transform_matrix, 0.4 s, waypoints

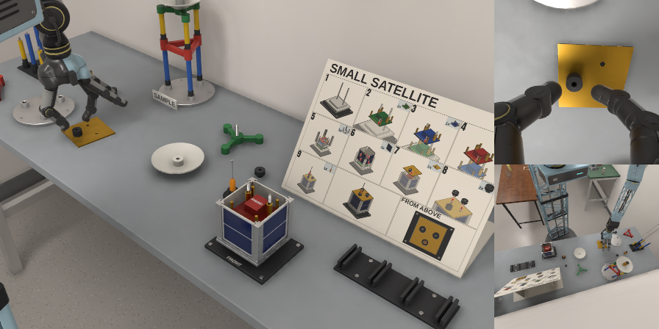R 580 263 53, 3 -1 -100, 89 -45 3, 35, tips 0 -30 176, 30 124 157, 0 28 178, -30 122 159. Base. Camera -328 -623 774, 74 33 -59, 41 -91 0
matrix: 0.447 0.894 0.029 0.580 0.895 -0.447 -0.014 0.263 0.001 0.032 -0.999 0.053; gripper: 0.035; thumb: 0.000 -0.030 0.176; index: 0.030 0.124 0.157; middle: 0.000 0.028 0.178; ring: -0.030 0.122 0.159
base: 0.000 0.000 0.000

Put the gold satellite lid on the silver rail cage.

matrix: 0.449 0.893 0.030 0.580 0.894 -0.448 -0.013 0.263 0.002 0.033 -0.999 0.041; gripper: 0.033; thumb: 0.000 -0.029 0.176; index: 0.030 0.124 0.156; middle: 0.000 0.027 0.178; ring: -0.030 0.124 0.157
